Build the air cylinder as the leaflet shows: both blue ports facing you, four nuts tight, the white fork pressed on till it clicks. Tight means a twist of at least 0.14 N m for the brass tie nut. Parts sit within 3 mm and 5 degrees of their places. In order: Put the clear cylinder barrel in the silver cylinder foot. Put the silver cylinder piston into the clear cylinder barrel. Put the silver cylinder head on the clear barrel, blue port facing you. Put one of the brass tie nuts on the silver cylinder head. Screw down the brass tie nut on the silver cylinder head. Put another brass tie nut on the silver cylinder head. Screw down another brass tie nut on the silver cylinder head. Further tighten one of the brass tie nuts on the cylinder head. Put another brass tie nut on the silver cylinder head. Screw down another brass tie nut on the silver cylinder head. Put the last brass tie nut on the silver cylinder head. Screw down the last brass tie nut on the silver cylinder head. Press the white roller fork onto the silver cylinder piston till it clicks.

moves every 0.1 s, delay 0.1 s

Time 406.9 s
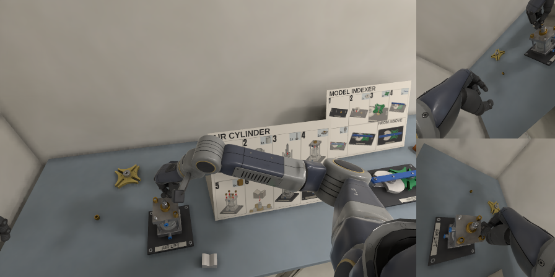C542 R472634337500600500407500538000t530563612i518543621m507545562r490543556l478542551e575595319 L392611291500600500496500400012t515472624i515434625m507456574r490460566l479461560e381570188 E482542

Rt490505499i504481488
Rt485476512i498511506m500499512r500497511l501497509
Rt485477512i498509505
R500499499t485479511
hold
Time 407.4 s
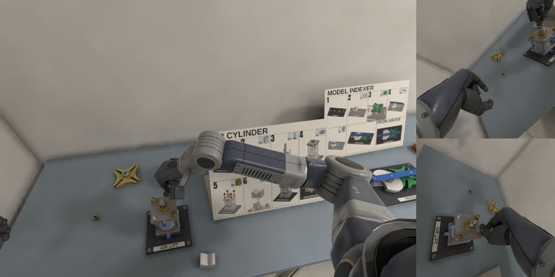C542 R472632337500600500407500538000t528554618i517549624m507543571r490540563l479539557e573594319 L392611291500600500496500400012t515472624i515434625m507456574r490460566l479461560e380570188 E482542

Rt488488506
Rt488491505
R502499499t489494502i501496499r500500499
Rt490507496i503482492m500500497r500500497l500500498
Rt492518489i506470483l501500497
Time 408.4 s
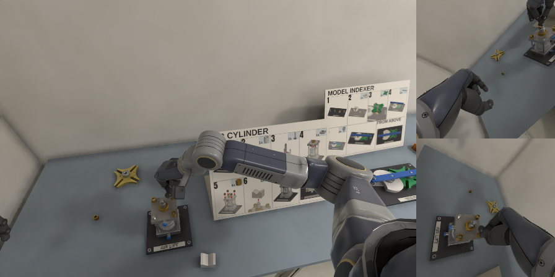C542 R472632337500600500407500538000t529554618i518541622m507544569r490540562l479539556e574594319 L392610291500600500496500400012t515472624i515434625m507456574r490460566l479461560e380570188 E482542

Rt490474506i497524504m500500505r500500502
Rr500500502l500500502
Rt491482504i498514502r500500502
Rt493495501r500500502
Rt495499500
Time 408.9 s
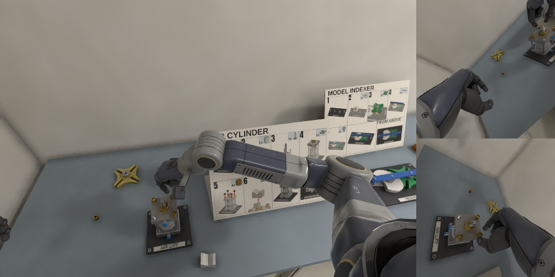C542 R472632337500600500407500538011t519528624i515565625m507544575r490540565l479539559e574594319 L392610291500600500496500400012t515472624i515434625m507456574r490460566l479461560e380570188 E482542

hold
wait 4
R500500500
hold
hold
R501500499
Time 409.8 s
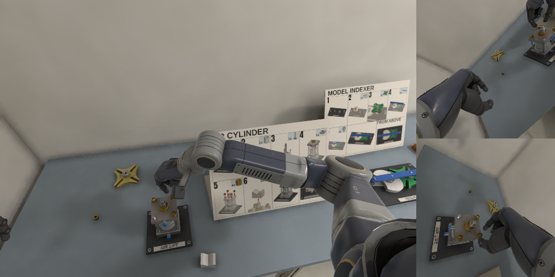C542 R472632337500600500407500538011t515528624i515565625m507544575r490540566l479539559e573594319 L392610291500600500496500400012t515472624i515434625m507456574r490460566l479461560e380570188 E482542

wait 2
R501502499500493500500
R501505499500486500500
R501506500500484500500
R501506500500484501500
R500506499500484501500e498498502
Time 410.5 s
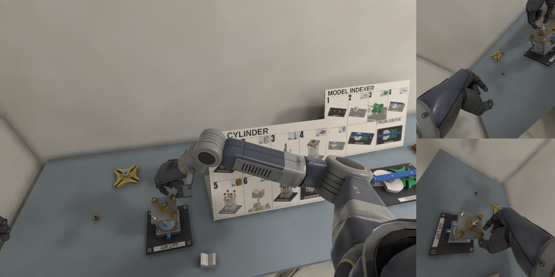C542 R472634337500600500403500522011t515528624i515565625m507544575r490540566l479539559e573594319 L392610291500600500496500400012t515472624i515434625m507456574r490460566l479461560e380570188 E482542

R501506499500485500500
R501503499500490500500
hold
hold
Rt500504500i500497500
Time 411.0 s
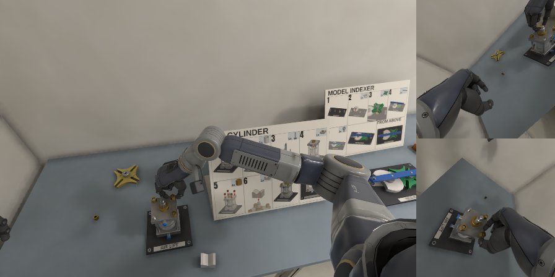C542 R472636337500600500400500501011t515528624i515565625m507544575r490540566l479539559e573594320 L392610291500600500496500400012t515472624i515434625m507456574r490460566l479461560e380570188 E482542

Rt500505500i500496500
Ri500496500
Rt500504500i501495500
Rt500504500i501495500
Rt500499500
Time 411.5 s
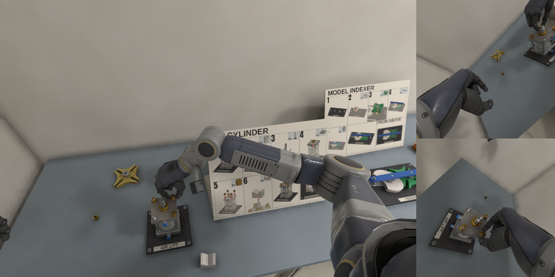C542 R472636337500600500400500502004t515533624i516560625m507544575r490540566l479539559e573594320 L392610291500600500496500400012t515472624i515434625m507456574r490460566l479461560e380570188 E482542

Rt500501500i500499500
Rt501514495i502487495m500500498r500500499l500500499
Rt503528488i504475488m500500497r500500497l501500497
Rt505536482i507467481
Ri506468482m500500497r500500497
Rm500500497r500500497l501501498
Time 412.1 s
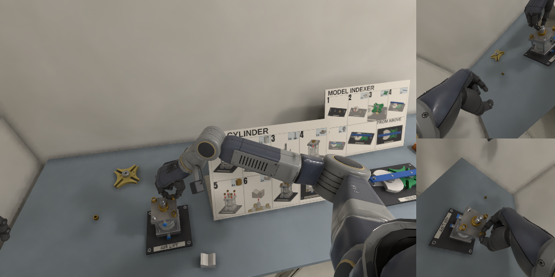C542 R472637337500600500400500502000t515536624i517557625m507544572r490540563l479539557e573594320 L392610291500600500496500400012t515472624i515434625m507456574r490460566l479461560e380570188 E482542

Rm500500497l501500498
Rm500500497r500500497l500500498
Rm500500497r500500497l500500498
R500499499500501500500
R500499499500507500500m500500497r500501497l500501498
R501499499500512500500
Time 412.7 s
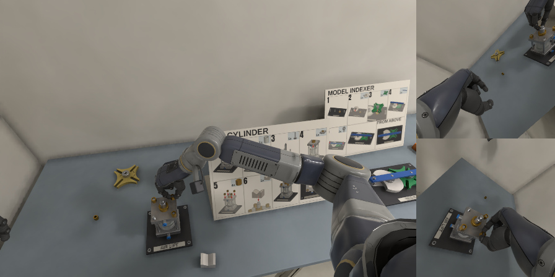C542 R472637337500600500400500502000t515536624i516557625m507544567r490540559l479540553e573594320 L392610291500600500496500400012t515472624i515434625m507456574r490460566l479461560e380570188 E482542

R501499500500514500500
R501499500500514500500m500501497r500501499l500501499
R501499500501509500500
hold
R501499500500501500500t508533483r500501499l500501499
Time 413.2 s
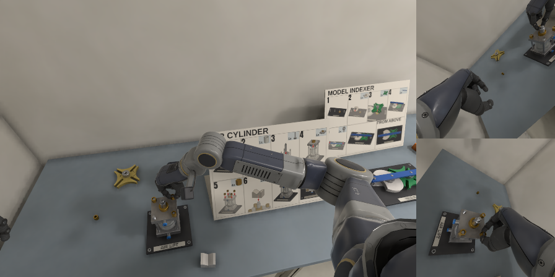C542 R472637337500600500403500524000t513536624i517557625m507545563r490541557l478541552e574595319 L392610291500600501496501400012t515472624i515434625m507456574r490460566l479461560e380570188 E482542

R501499500500501500500
R501499500500501500500
R501499500500501500500
hold
R501499500501501500500t509533483r499501500
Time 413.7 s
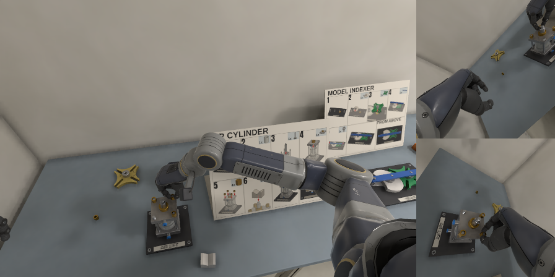C542 R472637337500600500403500526000t512536623i517557625m507545562r490542556l478542551e574595319 L392610291500600500496500400012t515472624i515434625m507456574r490460566l479461560e380570188 E482542

hold
R501499500500501500500
hold
Rt510534483
hold
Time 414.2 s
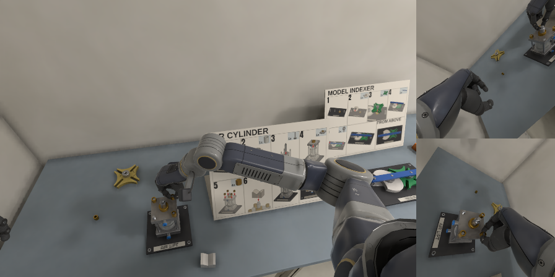C542 R472637337500600500404500527000t513536624i517557625m507545562r490543556l478542551e574595319 L392610291500600500496500400012t515472624i515434625m507456574r490460566l479461560e380570188 E482542

hold
R501499500500502500500
R501499500500504500500
R501499500500504500500
R501499500500504500500e499497502
R501499500500505500500t511534483
R501499500501505500500
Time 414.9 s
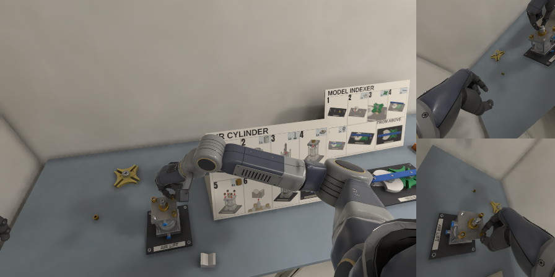C542 R472636337500600500405500532000t512536624i517557625m507545562r490543556l478542551e574595319 L392610291500600501496501400012t515472624i515434625m507456574r490460566l479461560e380570188 E482542

R501499500501504500500
R501499500500504500500
hold
Rt513534483i506469483
hold
